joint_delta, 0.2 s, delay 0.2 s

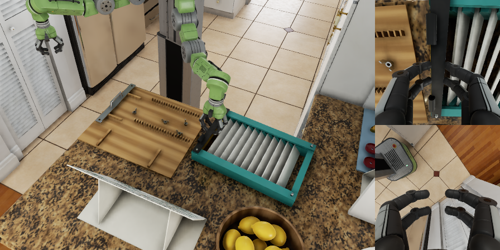R joints 20 -14 85 34 49 -133 54, 489 -347 114, 0 0 -100, 90 -43 0, 27, tips 18 -21 130, 18 22 131, -18 22 131, -18 -21 131. L joints 57 -6 57 57 128 138 -9, 317 565 62, 0 0 -100, -18 98 0, 22, tips 18 19 146, 18 -19 146, -18 -19 146, -18 19 146. Torso joints 840. Base. Camera 1123 1068 1053, -54 -43 -72, -65 76 3

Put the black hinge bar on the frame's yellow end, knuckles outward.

R500500500500500500500499t500500500i500500500m500500500r500500500 L500506491499506492506485t500483493i500526488m500526488r500474488 B500500500
